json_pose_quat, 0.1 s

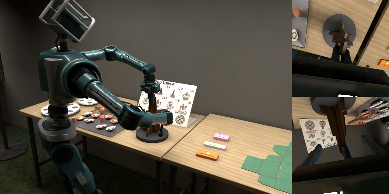R 469 -192 945, 29 88 -37, -95 31 0, 110. L 513 -49 990, 16 12 -98, 56 -83 -1, 6. Base. Camera -264 -1389 1543, 46 83 -32, 88 -48 0
{"right": {"position": [0.469, -0.192, 0.945], "rotation": [0.454, -0.488, 0.669, 0.328], "gripper": 0.110}, "left": {"position": [0.513, -0.049, 0.990], "rotation": [0.033, -0.951, -0.291, -0.095], "gripper": 0.006}, "base": [0.000, 0.000, 0.000]}

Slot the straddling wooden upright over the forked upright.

{"left": {"position": [0.513, -0.049, 0.988], "rotation": [0.034, -0.951, -0.291, -0.098], "gripper": 0.000}}
